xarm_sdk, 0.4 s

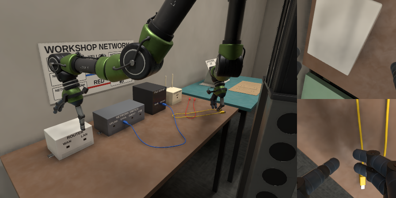R 114 -462 66, 5 -5 -100, 65 -75 7, 19, tips 0 -19 145, 12 18 146, -12 18 147. L 640 220 176, 34 0 -94, -94 0 -34, 126, tips 0 75 145, 12 -74 147, -12 -74 147. Base. Camera 40 679 514, 42 -84 -35, -90 -44 0
right.set_servo_cartesian([113.7, -462.4, 65.8, 175.8, -0.1, 41.0])
right.set_gripper_position(130)
right.move_thumb(0.0, -18.8, 145.0)
right.move_index(11.5, 17.6, 146.3)
right.move_middle(-11.5, 17.7, 147.1)
left.set_servo_cartesian([639.7, 219.9, 175.7, -160.1, 0.0, -90.0])
left.set_gripper_position(850)
left.move_thumb(0.0, 75.2, 145.4)
left.move_index(11.5, -74.1, 146.5)
left.move_middle(-11.5, -74.1, 146.5)
base.move(0.0, 0.0, 0.0)

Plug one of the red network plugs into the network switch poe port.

right.set_servo_cartesian([113.5, -461.7, 65.9, 175.8, 0.0, 41.0])
right.set_gripper_position(127)
right.move_thumb(0.0, -18.9, 145.0)
right.move_index(11.5, 17.9, 146.5)
right.move_middle(-11.5, 18.0, 147.4)
left.set_servo_cartesian([639.6, 220.6, 175.8, -160.1, -0.1, -90.0])
base.move(-9.0, -86.2, 0.1)
